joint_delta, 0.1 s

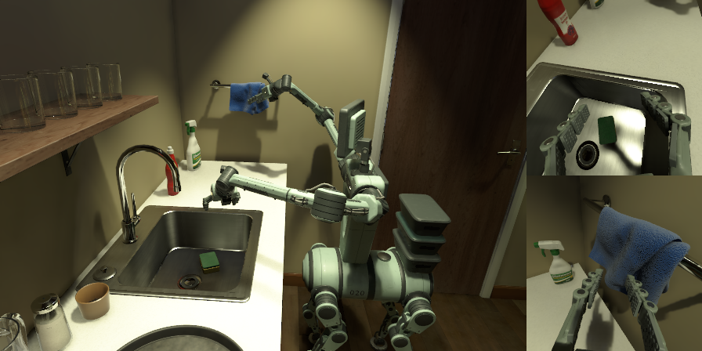R joints 148 59 -103 96 -120 103 -120, 556 -468 1282, 65 -61 -45, -69 -73 -1, 45. L joints 129 51 -124 89 -36 56 -44, 627 163 997, 25 -64 -73, -91 -40 4, 95. Torso joints 277. Camera 381 1304 1593, 7 -92 -38, -100 -8 1

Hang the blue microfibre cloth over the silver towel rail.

R503481512528516535535499
